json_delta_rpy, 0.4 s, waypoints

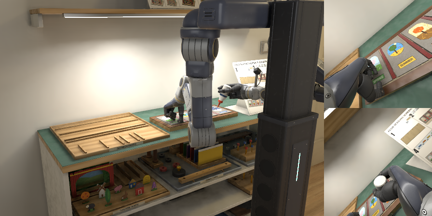R 379 -169 1001, 66 73 -16, 74 -67 0, 10, tips 15 34 124, 24 59 125, 6 59 126, -10 42 57, -22 42 52. L 436 56 863, -1 -1 -100, -100 -3 1, 11, tips 17 -28 106, 18 -66 107, 6 -43 74, -10 -41 65, -21 -39 60. Base. Camera -711 851 1337, 82 -51 -28, -53 -85 -1

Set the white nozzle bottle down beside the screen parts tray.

{"right": {"position": {"x": 0.0, "y": -0.1, "z": 0.1}, "grip": 0.01, "thumb": {"thumb_x": -0.1, "thumb_y": 4.6, "thumb_z": -1.2}, "index": {"index_x": -0.9, "index_y": -3.1, "index_z": -1.3}, "middle": {"middle_x": -0.1, "middle_y": -1.9, "middle_z": -0.7}, "ring": {"ring_x": -0.1, "ring_y": 0.0, "ring_z": 0.0}, "little": {"little_x": 0.4, "little_y": 0.0, "little_z": -0.1}}, "left": {"position": {"x": -9.1, "y": 0.9, "z": 3.5}, "thumb": {"thumb_x": -0.1, "thumb_y": 0.0, "thumb_z": 0.0}, "index": {"index_x": 0.0, "index_y": 0.0, "index_z": -0.1}, "middle": {"middle_x": 0.0, "middle_y": 0.1, "middle_z": -0.2}, "ring": {"ring_x": 0.0, "ring_y": -0.1, "ring_z": 0.0}, "little": {"little_x": -0.1, "little_y": -0.3, "little_z": -0.3}}, "base": {"forward": -0.1, "left": 0.0, "turn_left": 0.0}}
